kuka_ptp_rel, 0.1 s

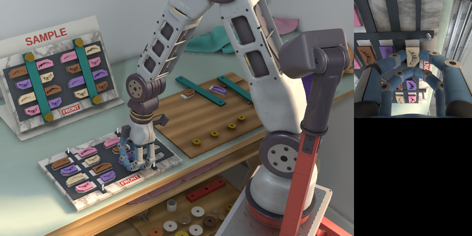R joints -2 23 135 17 19 -168, 692 41 36, 7 10 -99, -90 43 -2, 19, tips 18 -17 146, 18 18 146, -18 7 143, -18 -6 143. Torso joints 383. Base. Camera 94 1056 1051, 34 -73 -59, -89 -46 5

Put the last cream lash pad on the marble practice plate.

PTP_REL {A1 0.27, A2 0.03, A3 0.06, A4 0.14, A5 -0.05, A6 -0.40}
GRIP(4.0)
SET_middle({middle_x 0.0, middle_y 1.0, middle_z 0.0})
SET_ring({ring_x 0.0, ring_y -1.0, ring_z 0.0})
